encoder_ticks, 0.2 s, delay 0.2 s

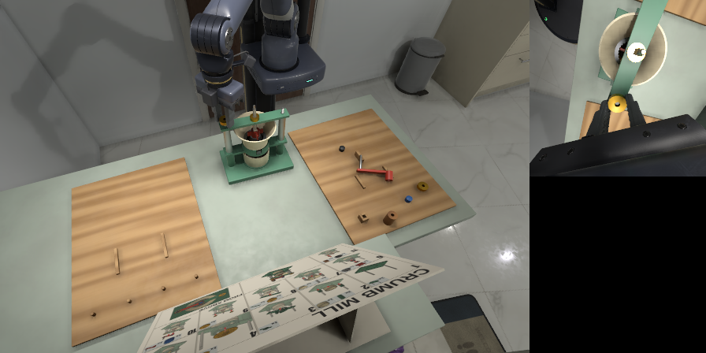R joints 39 41 56 0 83 -161, 483 -347 1050, 0 0 -100, 85 53 0, 29. Torso joints 495. Base. Camera 1036 -458 1582, -53 22 -82, 37 93 0
2496,2512,2688,2048,2988,211,29,495,0,0,2048

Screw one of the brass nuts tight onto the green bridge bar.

2495,2514,2696,2048,2978,211,0,494,0,0,2048
